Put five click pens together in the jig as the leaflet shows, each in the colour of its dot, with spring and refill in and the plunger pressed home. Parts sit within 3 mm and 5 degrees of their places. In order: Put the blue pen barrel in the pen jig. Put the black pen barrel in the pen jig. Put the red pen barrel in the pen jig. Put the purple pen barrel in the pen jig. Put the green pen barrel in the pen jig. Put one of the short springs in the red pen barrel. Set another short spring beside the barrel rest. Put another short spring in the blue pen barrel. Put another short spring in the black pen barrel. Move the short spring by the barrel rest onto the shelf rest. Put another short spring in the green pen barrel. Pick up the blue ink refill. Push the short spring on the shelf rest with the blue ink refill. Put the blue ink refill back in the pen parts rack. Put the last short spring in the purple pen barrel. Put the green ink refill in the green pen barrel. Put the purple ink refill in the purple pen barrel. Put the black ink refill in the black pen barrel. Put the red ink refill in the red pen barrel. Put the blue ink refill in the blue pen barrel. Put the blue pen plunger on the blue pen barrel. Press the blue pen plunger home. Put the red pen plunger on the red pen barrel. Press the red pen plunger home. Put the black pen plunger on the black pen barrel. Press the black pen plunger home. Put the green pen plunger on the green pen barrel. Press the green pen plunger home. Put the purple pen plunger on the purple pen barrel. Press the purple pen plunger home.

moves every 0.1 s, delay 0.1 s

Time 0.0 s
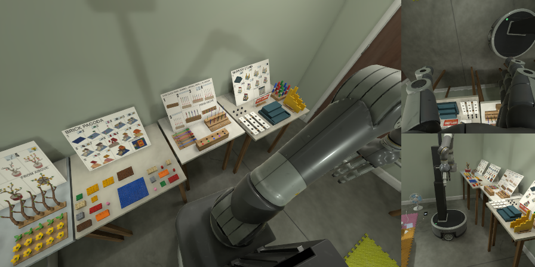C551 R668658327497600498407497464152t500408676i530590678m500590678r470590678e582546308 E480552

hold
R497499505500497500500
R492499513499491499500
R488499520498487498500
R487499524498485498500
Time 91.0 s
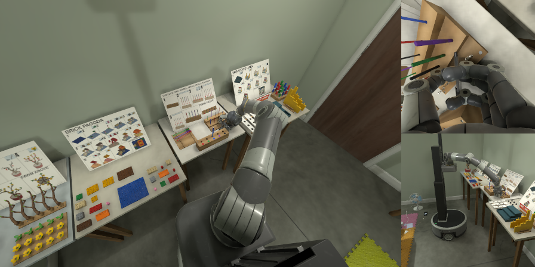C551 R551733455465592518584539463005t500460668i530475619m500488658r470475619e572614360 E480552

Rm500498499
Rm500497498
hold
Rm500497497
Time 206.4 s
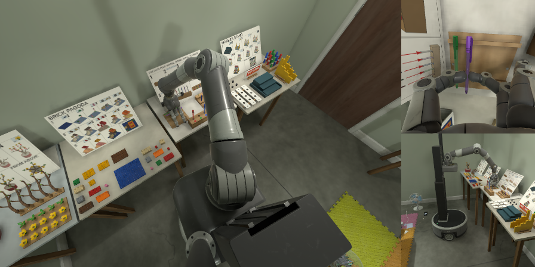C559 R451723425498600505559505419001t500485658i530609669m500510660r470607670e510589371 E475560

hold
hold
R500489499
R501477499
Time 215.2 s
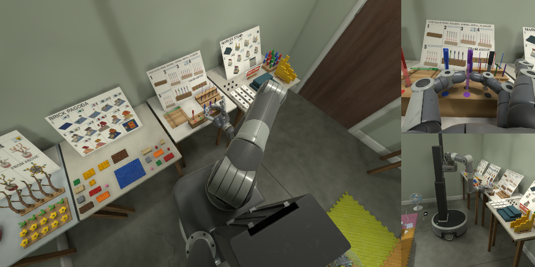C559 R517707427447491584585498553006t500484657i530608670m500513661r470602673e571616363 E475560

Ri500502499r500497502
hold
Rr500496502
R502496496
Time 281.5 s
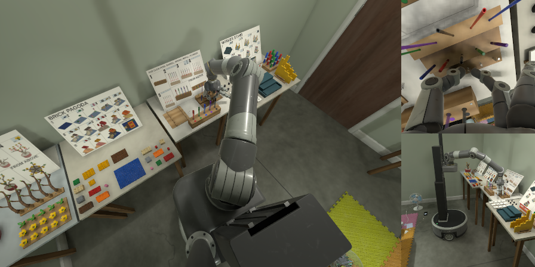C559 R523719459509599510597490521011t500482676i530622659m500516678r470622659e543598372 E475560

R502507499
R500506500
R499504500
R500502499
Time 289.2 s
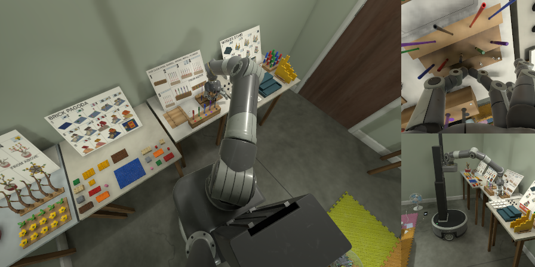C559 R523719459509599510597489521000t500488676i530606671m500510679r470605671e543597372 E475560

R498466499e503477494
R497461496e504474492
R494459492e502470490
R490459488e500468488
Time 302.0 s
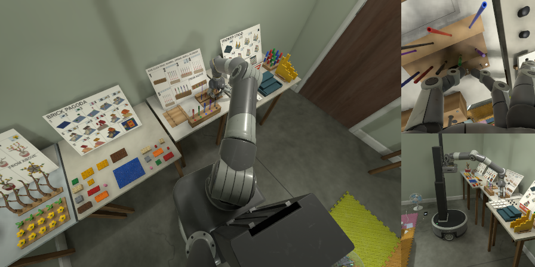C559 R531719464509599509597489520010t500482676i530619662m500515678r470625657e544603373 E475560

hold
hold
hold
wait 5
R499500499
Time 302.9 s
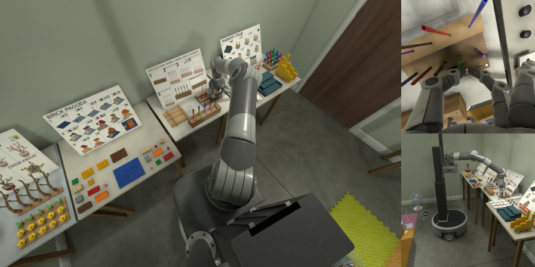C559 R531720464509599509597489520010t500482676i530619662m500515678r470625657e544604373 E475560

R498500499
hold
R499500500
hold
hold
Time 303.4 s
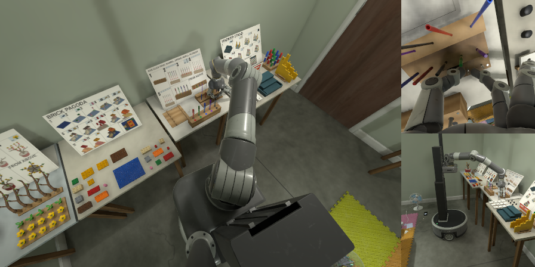C559 R531720464509599509597489520010t500482676i530619662m500515678r470625657e543603373 E475560

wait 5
Rt500504500m500496500
Rt500506500m500494500
hold
Rt500506500m500494500
Rt500502499m500496498
Rt500504498i500503497m500492496r500495505
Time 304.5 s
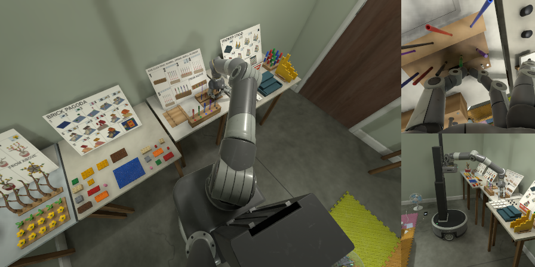C559 R531720464509599509597489520001t500487677i530619662m500512679r470625657e543603373 E475560

Ri500499500r500493506
Rt500505498i500498502m500491497r500493506
Rt500504499m500494498r500494505
hold
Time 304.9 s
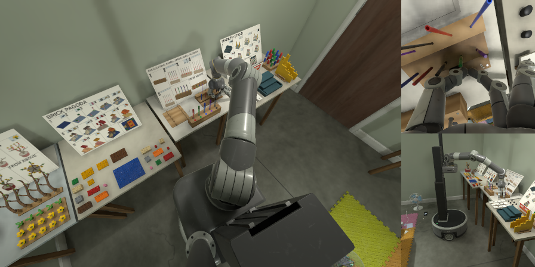C559 R531720464509599509597489520000t500488676i530614666m500510678r470617664e543603373 E475560

hold
Rr500502498
hold
hold
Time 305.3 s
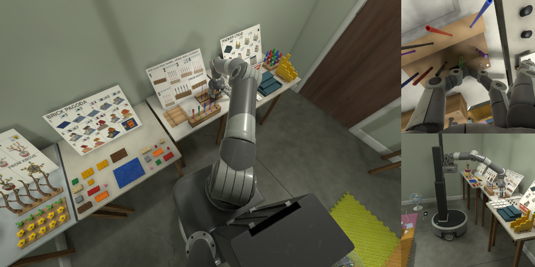C559 R531720464509599509597489520000t500488676i530615665m500510679r470614666e543603373 E475560

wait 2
Rt500502499m500496499r500503498
Rt500501500i500501500m500499500r500501499
Rt500499500m500501500r500501500
Rt500497500m500502499
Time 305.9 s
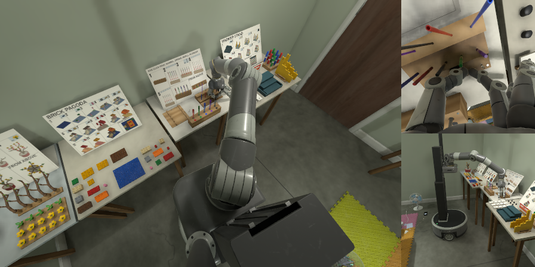C559 R531720464509599509597489520000t500488676i530615665m500511679r470612667e543603373 E475560

Rt500496500i500501500m500503499r500499501
Rt500495500i500499501m500504500r500499501
Ri500500501m500503500r500501499
Rt500498500i500504497r500507495
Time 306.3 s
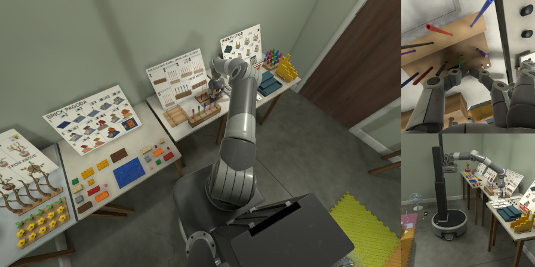C559 R530720464509599509597489520006t500484676i530617664m500514678r470612668e543603373 E475560

Ri500507495r500507495
Ri500508493r500506496
Rm500499500r500505496
Ri500504496r500506495
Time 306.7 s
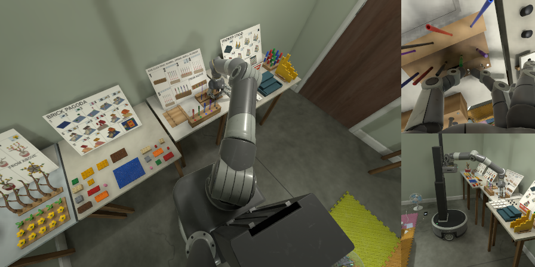C559 R531720464509599509597489520010t500482677i530620661m500516678r470616665e543603373 E475560

Ri500505496r500508493
R500500499r500505496
Rr500504496
hold
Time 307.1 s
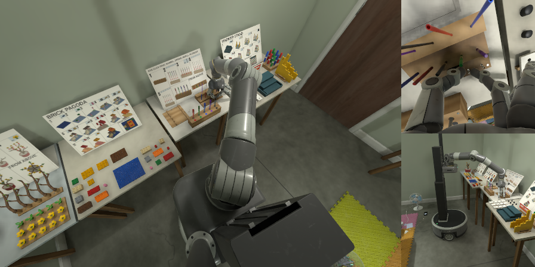C559 R530720464509599509597489520009t500482677i530623658m500515678r470622660e544603373 E475560

hold
hold
hold
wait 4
R501499499
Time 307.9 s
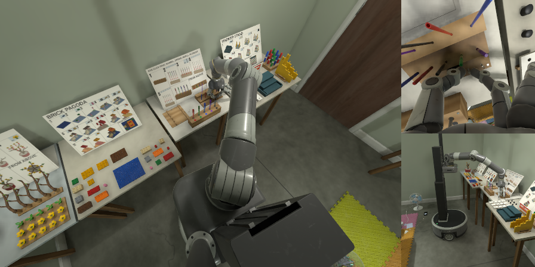C559 R531720464509599509597489520009t500482677i530625657m500515678r470624657e544603373 E475560

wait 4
R500500500
hold
hold
hold
R500500501
R501500501
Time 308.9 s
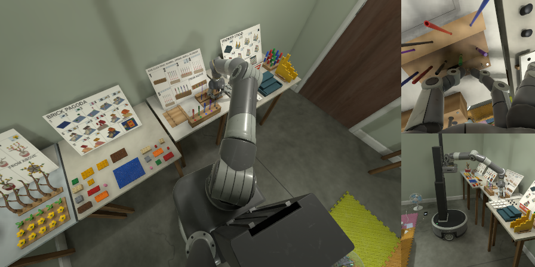C559 R531720464509599509597489520009t500482677i530625657m500515678r470624657e544603373 E475560

hold
hold
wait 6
Rt500507500m500494500
hold
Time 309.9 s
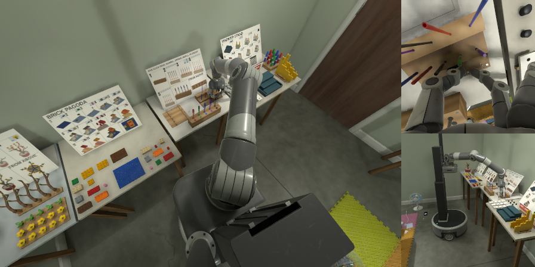C559 R531720464509599509597489520009t500482677i530625657m500515678r470624657e544603373 E475560

Rt500507499m500494499
Rt500502499i500499501
Rt500504498i500496504m500493497r500495504
Ri500493506r500493506
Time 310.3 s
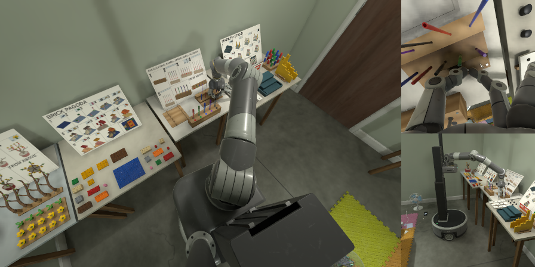C559 R531720464509599509597489520001t500487677i530625657m500511679r470624657e544603373 E475560

Rt500505498i500492506m500492497r500492506
Ri500494505r500492506
Ri500498502r500492506
hold
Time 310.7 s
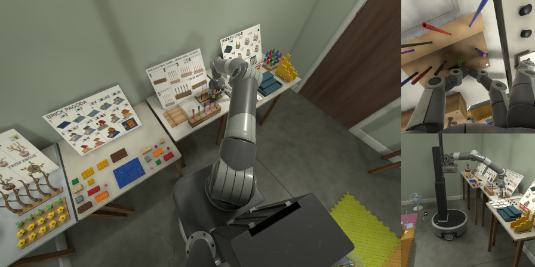C559 R531720464509599509597489520000t500488676i530614666m500510678r470616664e544603373 E475560

Rr500493504
Rr500494504
hold
Ri500499501
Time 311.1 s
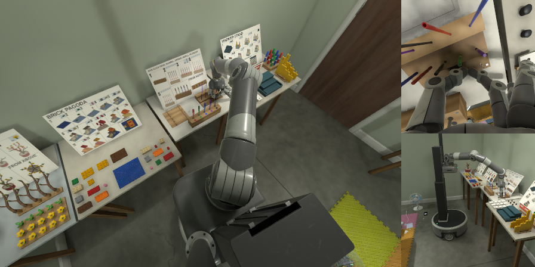C559 R531720464509599509597489520000t500488676i530614666m500510678r470609669e544603373 E475560

hold
hold
R500499500
R500495500e503496499
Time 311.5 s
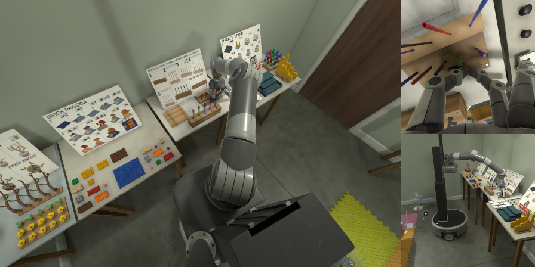C559 R531720464509599509597489520000t500488676i530614666m500509678r470606671e544603373 E475560

R500490500e504492499
R500491500e502492500
R500497500e500496499
hold
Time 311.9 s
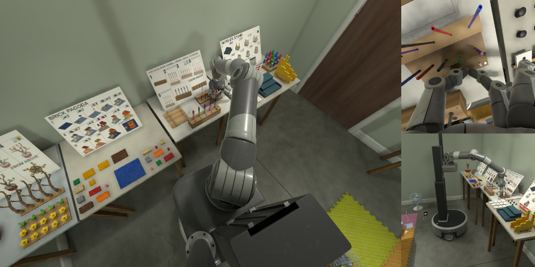C559 R531720464509599509597489520000t500488676i530613667m500509678r470606671e545604373 E475560

hold
hold
hold
R499488499
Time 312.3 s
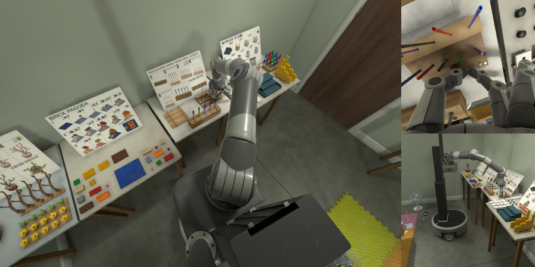C559 R531720464509599509597489520000t500488676i530613667m500509678r470606671e545604373 E475560

R498476498
R497465497
R495462495
R494459494500499500500
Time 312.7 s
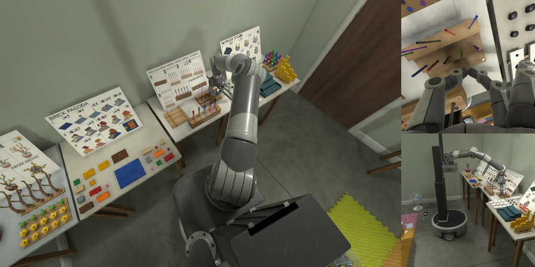C559 R530711463509599510597489520000t500488676i530613667m500509678r470606671e545596371 E475560

R492460492e504471490
R490462487
R490466480499499500500
R488471473
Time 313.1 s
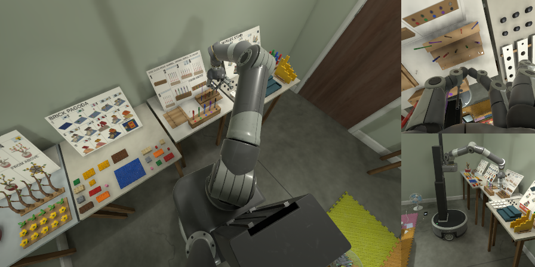C559 R527694459509599511597489521000t500488676i530613667m500509678r470606671e547582367 E475560

R487477468499499501500
R488485464
R490491462499499500500
R490497463e505477483
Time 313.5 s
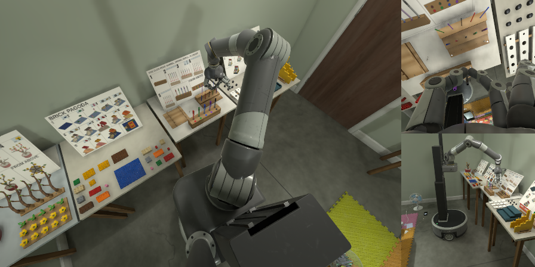C559 R522684448509599511597489522000t500488676i530613667m500509678r470606671e548566358 E475560

R490500465
R494504471
R495506478
R498508485
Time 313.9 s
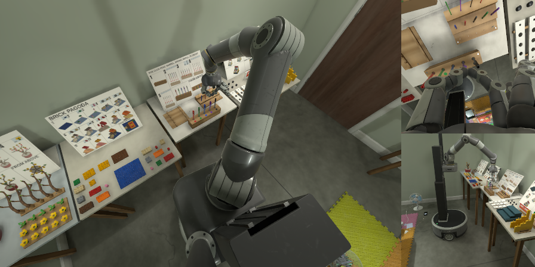C559 R518683431509599511597489523000t500489676i530613667m500508678r470606671e549557352 E475560

R500510492
R500507497
hold
hold
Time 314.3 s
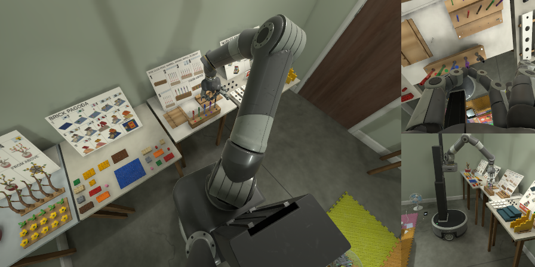C559 R517687427509599510597489523000t500489676i530613667m500508678r470606671e549557351 E475560

hold
hold
hold
hold
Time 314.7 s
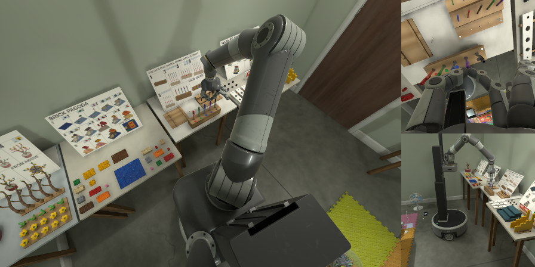C559 R517687427509599510597489523000t500489676i530613667m500508678r470606671e549557351 E475560

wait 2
R502495505
R504491512
R507493520500501500500
R509499527
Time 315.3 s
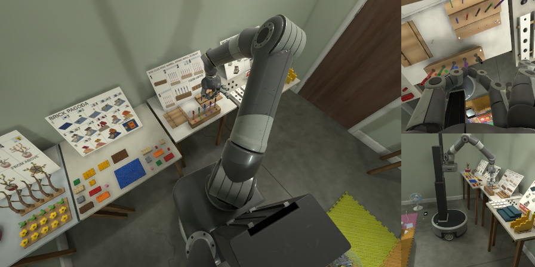C559 R518685429509599510597489523000t500489676i530613667m500508678r470606671e549557351 E475560

R510500529500501500500e503518513
R509499527500502500500
R509499524
R507500522
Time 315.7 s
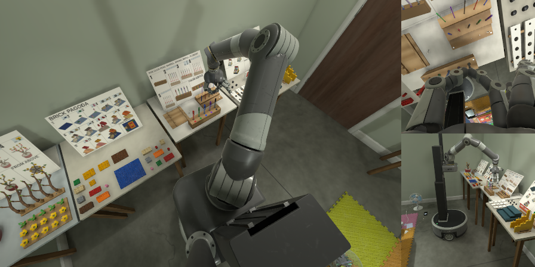C559 R522684441509599509597490521000t500489676i530613667m500508678r470606671e550564356 E475560

R505500519
R504501515
R503500509
R501500503
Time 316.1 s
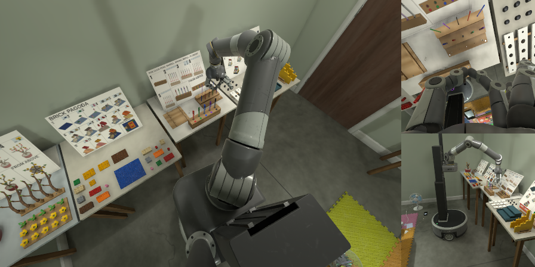C559 R525685449509599509597490521000t500489676i530613667m500507678r470606671e549570360 E475560

hold
hold
hold
hold
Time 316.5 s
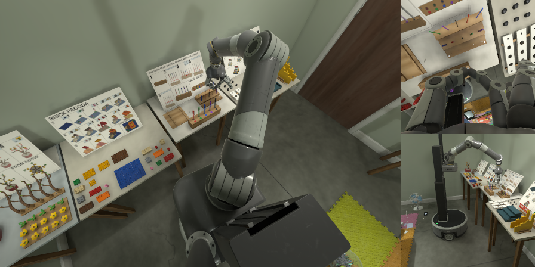C559 R525685450509599509597489521000t500489676i530613667m500507677r470606671e549570360 E475560

hold
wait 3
Ri500501499m500497499
Rt500502499i500502498m500498499r500502499
Ri500503497r500504497
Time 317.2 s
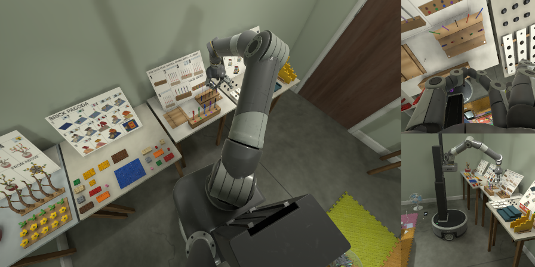C559 R525685450509599510597489521000t500489675i530612667m500507677r470606671e549570360 E475560

Rt500501500i500506496m500499500r500505497
Ri500507494r500505496
Ri500508494r500505497
Rr500504497
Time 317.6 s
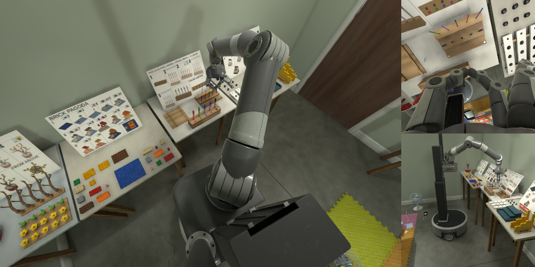C559 R525685450509599510597489521000t500489676i530613667m500508678r470611667e549570360 E475560

Ri500506495r500504497
hold
Rr500502498
Ri500503497r500502499
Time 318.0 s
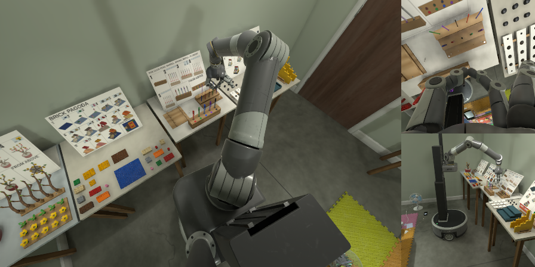C559 R525685450509599510597489521000t500489676i530616664m500508678r470616664e549570360 E475560

hold
Ri500505496
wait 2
R509506504
R517513508
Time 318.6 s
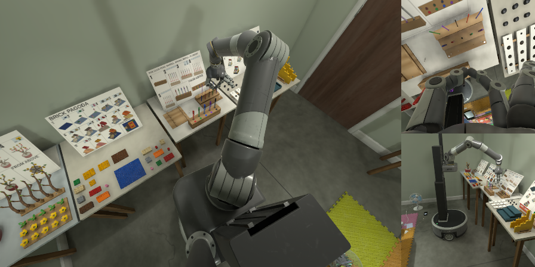C559 R525685450509599510597489521000t500489676i530620662m500508678r470617663e549570360 E475560

R521521510
R520526509
R517530507e509524508
R514532506e508525507
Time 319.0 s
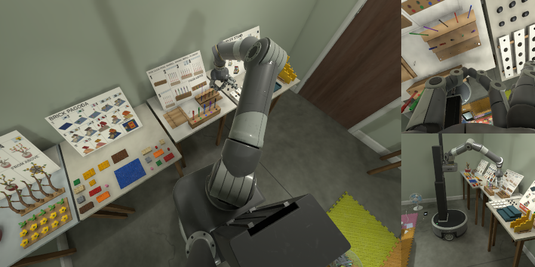C559 R533693454509599509597490521000t500489676i530620661m500508678r470617663e551577363 E475560

R509533503
R506533500
R503531499
R501530500
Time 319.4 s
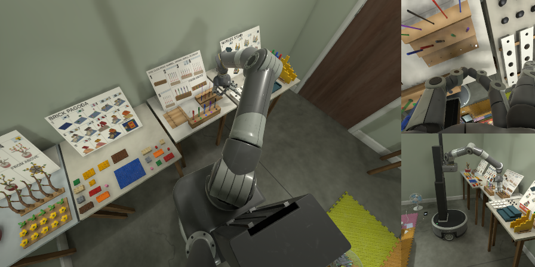C559 R537705455509599509597490521000t500489676i530621661m500508678r470617663e553587366 E475560

R500526501
R499521501
R500516500
R500513499
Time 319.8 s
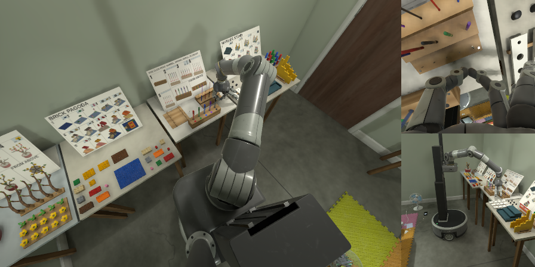C559 R538719456509599509597489521000t500489676i530621661m500508678r470617663e552595369 E475560

R500508499
R500502500
hold
hold
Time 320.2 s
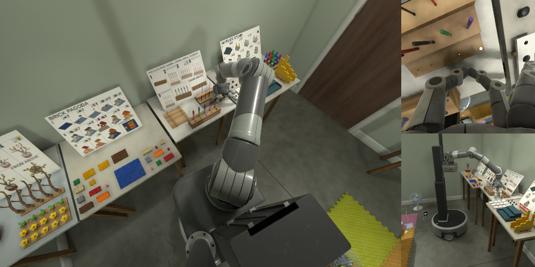C559 R538723455509599510597489521000t500489676i530621661m500508678r470617663e552597370 E475560

hold
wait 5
R500502500m500498499e503504499
R500505500e503508500
R500506500
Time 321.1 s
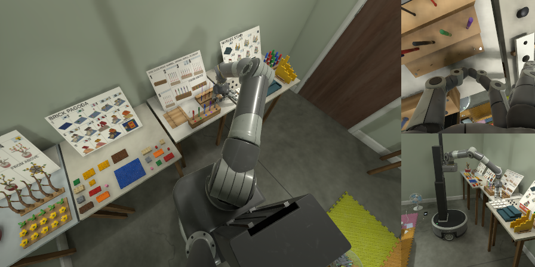C559 R538722456509599510597489521000t500489676i530621661m500508678r470617663e552597370 E475560

hold
hold
hold
hold
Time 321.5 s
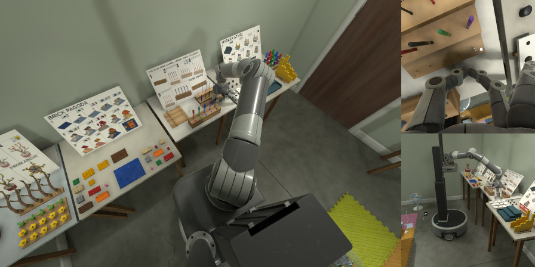C559 R538723456509599510597489521000t500489676i530621661m500508678r470617663e553598370 E475560

Rm500499500
Rt500499500m500501500
Rt500498500m500502500
Rt500496500m500503500
Rt500495500m500504500
